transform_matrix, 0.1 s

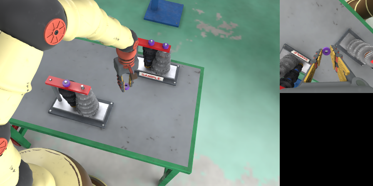R 565 -148 184, 0 -2 -100, -66 75 -1, 30. Base. Camera 31 -310 1007, 53 9 -85, 28 -96 7
matrix: -0.749 -0.662 0.003 0.565 -0.662 0.749 -0.015 -0.148 0.008 -0.013 -1.000 0.184; gripper: 0.030
base: 0.000 0.000 0.000

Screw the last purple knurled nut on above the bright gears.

matrix: -0.629 -0.777 -0.010 0.540 -0.777 0.629 -0.002 -0.107 0.008 0.007 -1.000 0.210; gripper: 0.022
